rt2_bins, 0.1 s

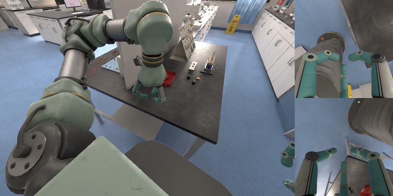R 327 -207 1031, 0 0 -100, 0 100 0, 41, tips 0 -29 146, 24 14 146, -24 14 146. L 332 208 1031, 0 1 -100, 98 21 0, 26, tips 0 21 132, 18 -10 133, -18 -10 133. Base. Head 37 46. Camera 90 44 1332, 56 42 -72, 60 -80 -1

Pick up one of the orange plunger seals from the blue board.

0 128 128 128 128 128 128 182 128 128 128 128 128 128 128 128 128 128 128 128 128 128 128 208 128 128 128 128 128 128 128 128 128 126 140 126 128 128
